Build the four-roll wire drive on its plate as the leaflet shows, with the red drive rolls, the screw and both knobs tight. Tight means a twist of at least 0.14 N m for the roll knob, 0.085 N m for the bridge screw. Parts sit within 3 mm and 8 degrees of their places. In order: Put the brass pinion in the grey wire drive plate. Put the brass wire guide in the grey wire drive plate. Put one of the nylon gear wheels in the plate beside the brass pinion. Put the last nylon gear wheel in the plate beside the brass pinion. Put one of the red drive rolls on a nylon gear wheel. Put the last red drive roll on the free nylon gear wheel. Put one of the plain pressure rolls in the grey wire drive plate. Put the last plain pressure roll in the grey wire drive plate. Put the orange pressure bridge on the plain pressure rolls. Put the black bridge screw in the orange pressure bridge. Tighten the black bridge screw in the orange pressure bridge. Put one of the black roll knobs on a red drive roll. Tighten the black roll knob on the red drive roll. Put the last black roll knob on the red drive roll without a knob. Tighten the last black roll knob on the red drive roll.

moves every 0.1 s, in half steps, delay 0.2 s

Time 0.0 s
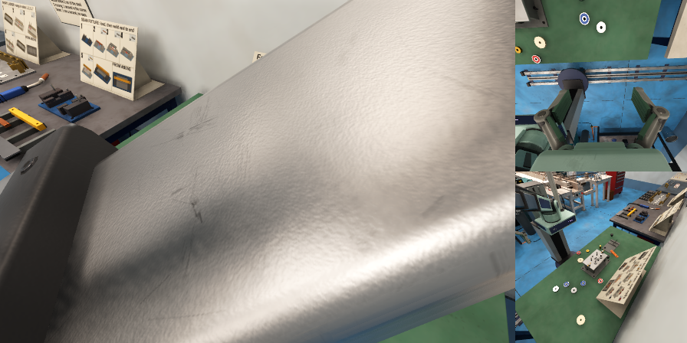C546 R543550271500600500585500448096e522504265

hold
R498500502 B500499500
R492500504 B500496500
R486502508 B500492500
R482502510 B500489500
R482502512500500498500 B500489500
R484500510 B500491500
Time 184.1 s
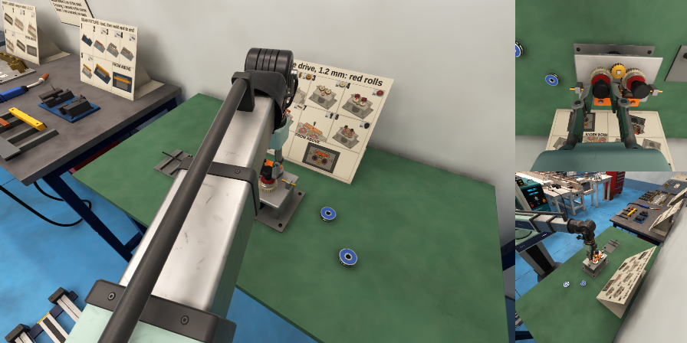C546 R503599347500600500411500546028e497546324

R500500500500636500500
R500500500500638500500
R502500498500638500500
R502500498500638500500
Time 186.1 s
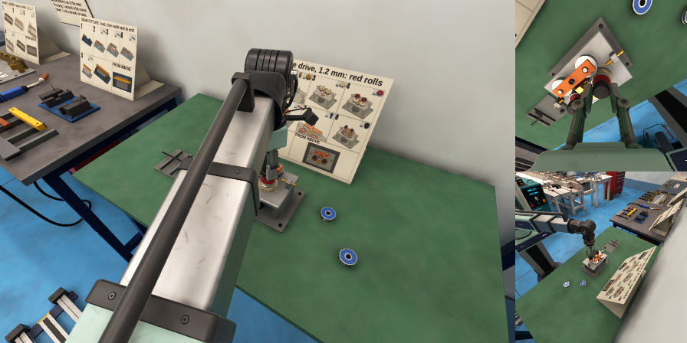C546 R503600348500600500525500403028e497546324

R500500498500638500500
R500500498500640500500
R500500498500640502500
R500500500500640502500
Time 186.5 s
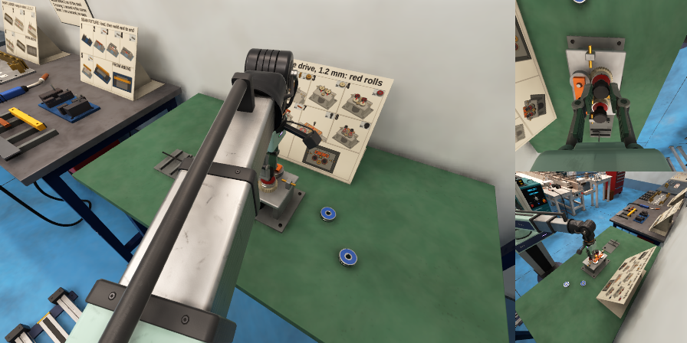C546 R503600347500600500445500416028e497546323

R500500500500632500500
R500500500500592500500
R500500500500548500500
hold
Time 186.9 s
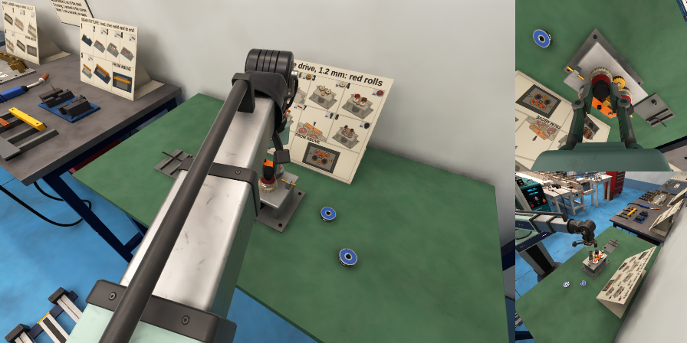C546 R503600347500600500401500484028e497546323

hold
hold
R500500500500500500514
R500500500500500500510
hold
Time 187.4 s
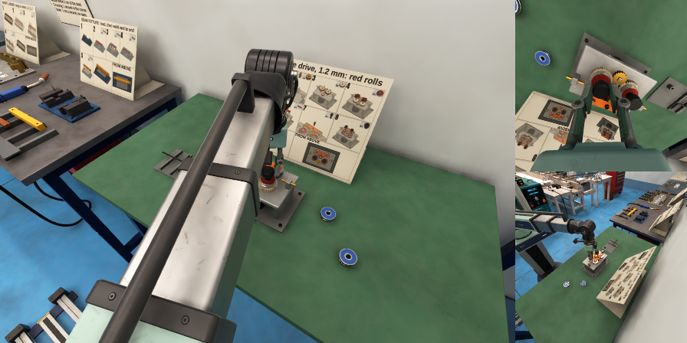C546 R503600347500600500400500505028e497546323

hold
R500500500500492500500
R500500500500454500500
R500500500500408500500
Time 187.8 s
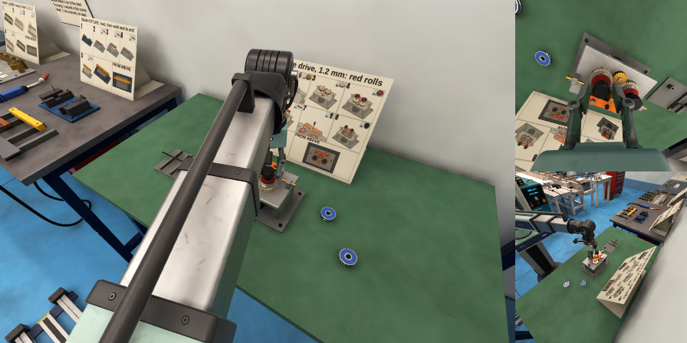C546 R503600347500600500400500505038e497546323

R500500500500376500500
R500500500500364500500
R500500500500362500500
R500500500500360500500
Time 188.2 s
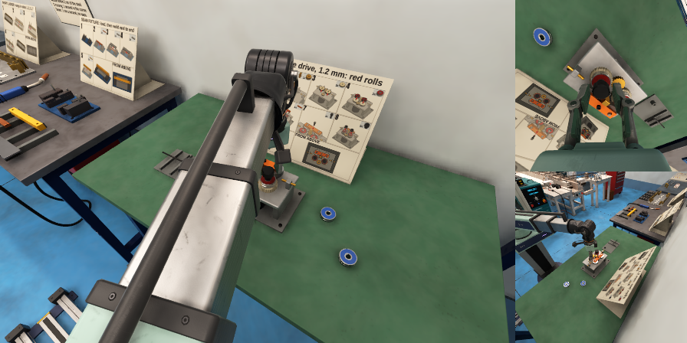C546 R503600347500600500407500463038e497546323

R500500500498360500500
R500500500498360500500
R500500500500362500500
R500500500500362500500
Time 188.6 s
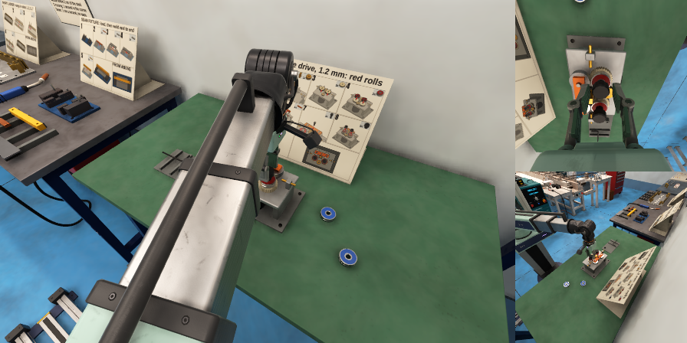C546 R503600347500600500465500406038e497546323

R500500500500362500500
R500500500500360500500
R500500500500360500500
R500500500500360500500
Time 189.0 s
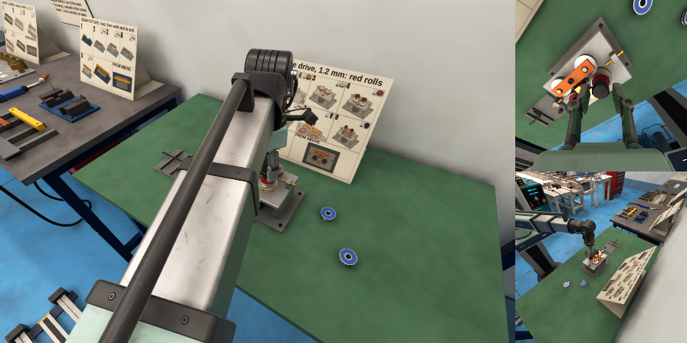C546 R503600347500600500546500411038e496546324

R500500500500362500500
R500500500500362500500
R500500500500362500500
R500500500500360500500
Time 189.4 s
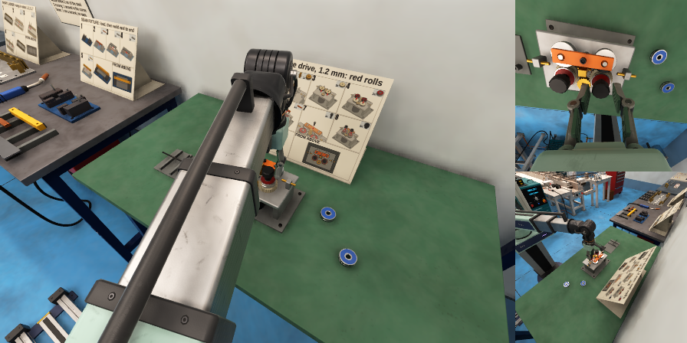C546 R503600347500600500597500475038e496546323

R500500500500360500500
R500500500500360500500
R500500500500362500500
R500500500500362500500
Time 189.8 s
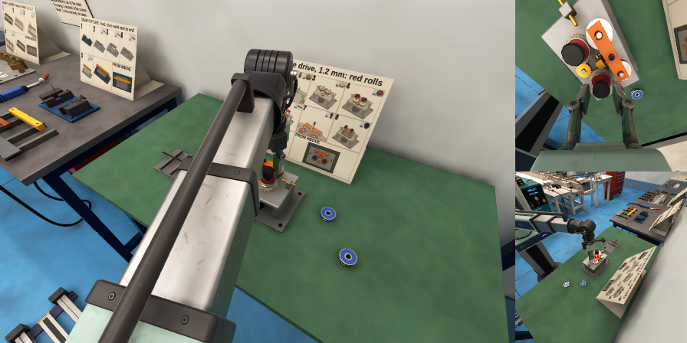C546 R503600347500600500583500556038e496546323

R500500500500362500500
R500500500500360500500
R500500500500360500500
R500500500500360500500
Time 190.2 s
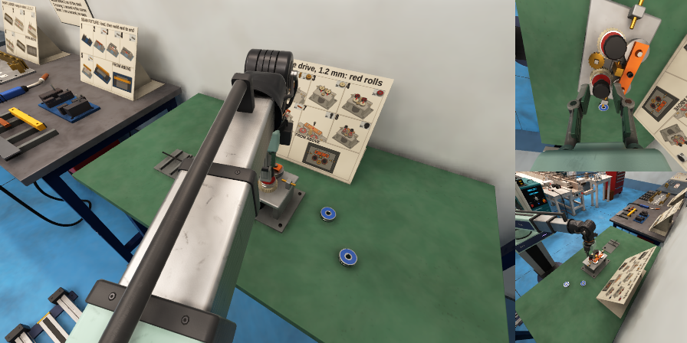C546 R503600347500600500515500599038e497546323

R500500500500362500500
R500500500500370500500
R500500500500408500500
R500500500500452500500
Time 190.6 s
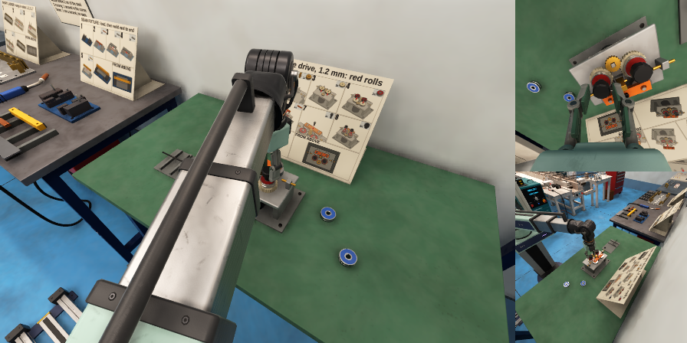C546 R503600347500600500436500577038e497546323

hold
hold
hold
R500500500500500500484
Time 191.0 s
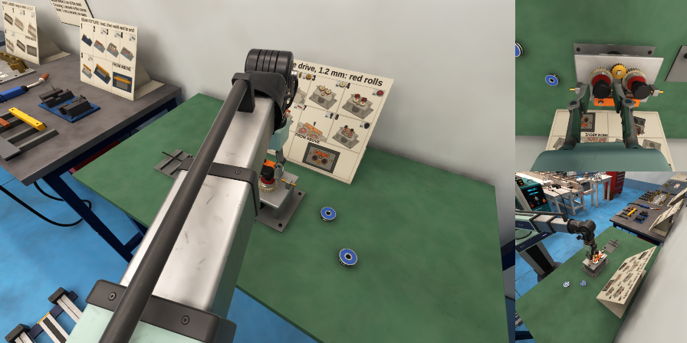C546 R503600347500600500411500545038e497547323

hold
hold
hold
hold
hold
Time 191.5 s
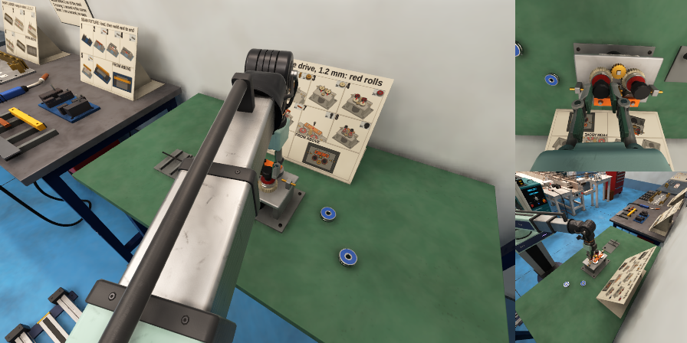C546 R503600347500600500411500545028e497546324

R500500500500508500500
R500500500500546500500
R500500500500592500500
R500500500500624500500
R500500500500636500500
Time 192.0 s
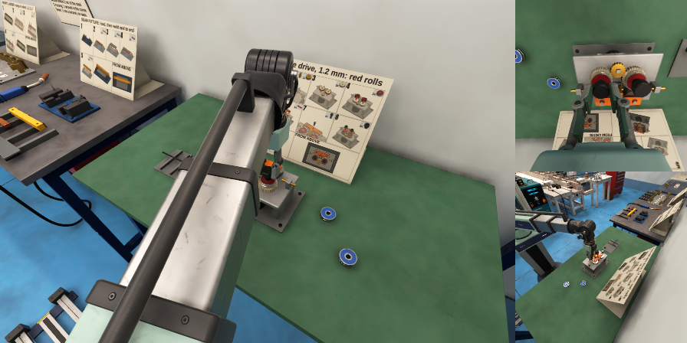C546 R503600347500600500418500557028e497546324

R500500500500638500500
R502500498500640500500
R502500498500640500500
R502500498500640500500
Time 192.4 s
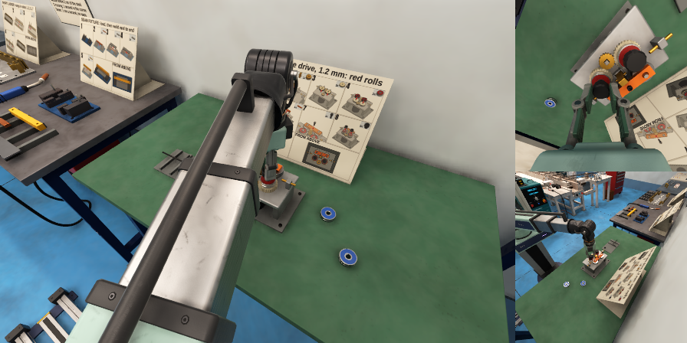C546 R503600348500600500485500599028e497547323

R500500498500638500500
R500500498500638498500
R500500498500640498500
R502500498500640500500
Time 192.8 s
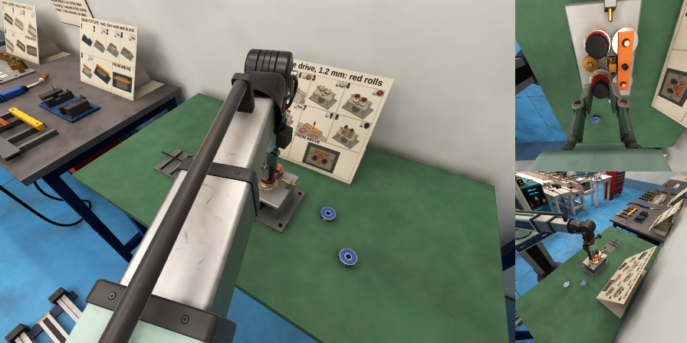C546 R503600348500600500563500578028e497547323

R502500498500640500500
R500500498500640500500
R500500498500640500500
R500500498500638500500
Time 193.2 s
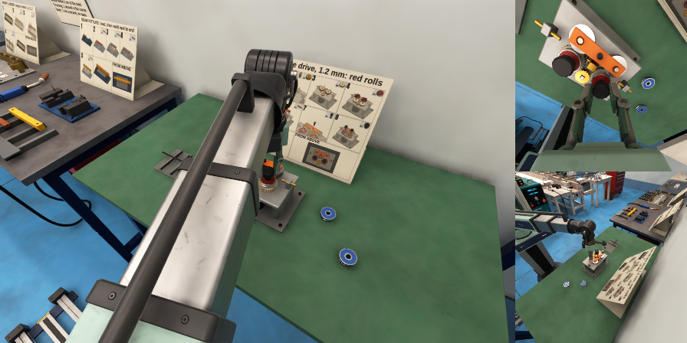C546 R503600348500600500600500505028e497547323

R500500498498638500500
R500500498498638500500
R500500498498640500500
R500500498500640500500
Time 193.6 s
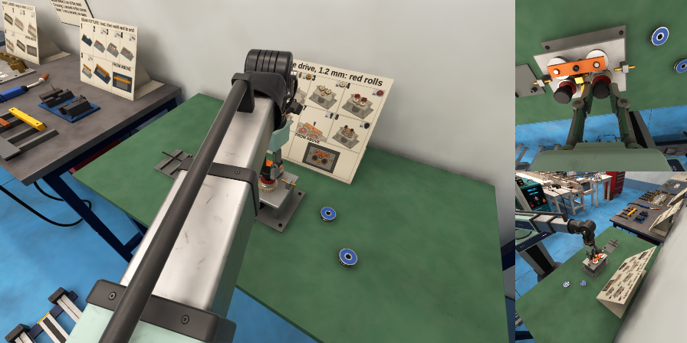C546 R503600348500600500571500429028e497547324

R500500498500640500500
R500500498500640500500
R500500498498638500500
R500500498500638500500
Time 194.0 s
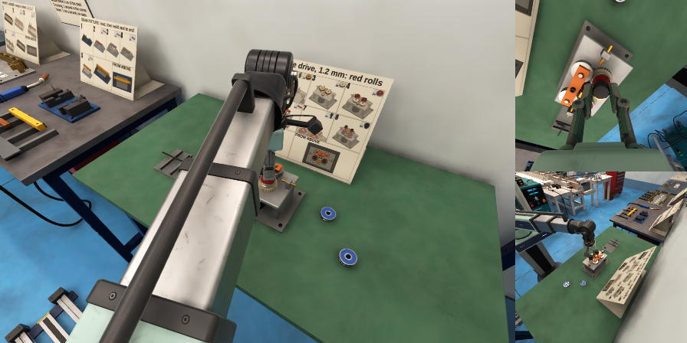C546 R503600348500600500494500400028e497547323

R500500498500638500500
R500500498500640502500
R500500500500640502500
R500500500500632500500
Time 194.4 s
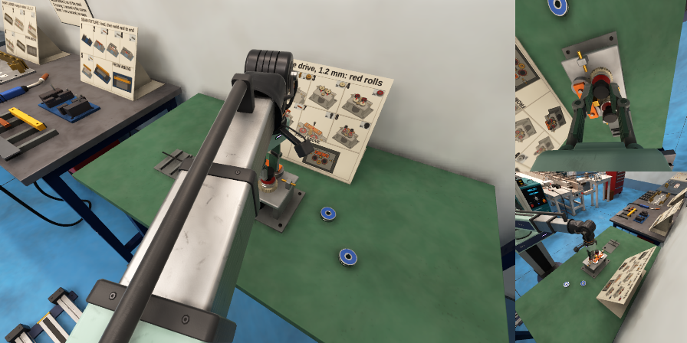C546 R503600347500600500422500437028e497547323

R500500500500592500500
R500500500500548500500
hold
hold
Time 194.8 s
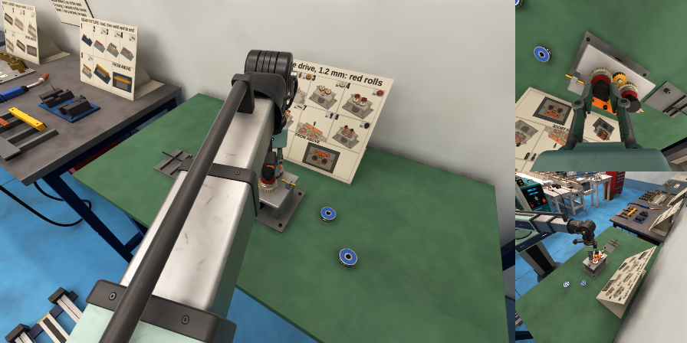C546 R503600347500600500400500502028e497547323

hold
R500500500500500502514
R500500500500500502510
hold
R500500500500500500500
R500500500500494500500
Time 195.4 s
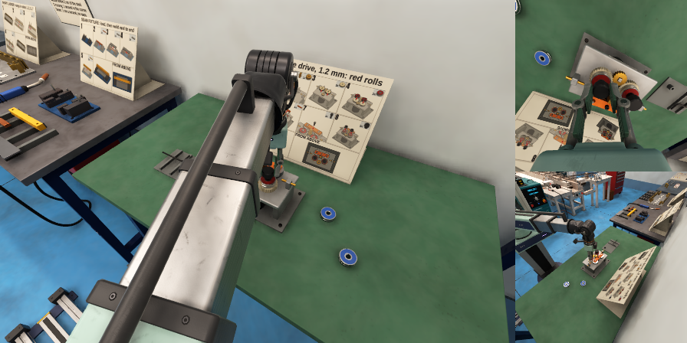C546 R503600347500600500400500505029e497547323

R500500500500458500500
R500500500500416500500
R500500500500386500500
R500500500500376500500
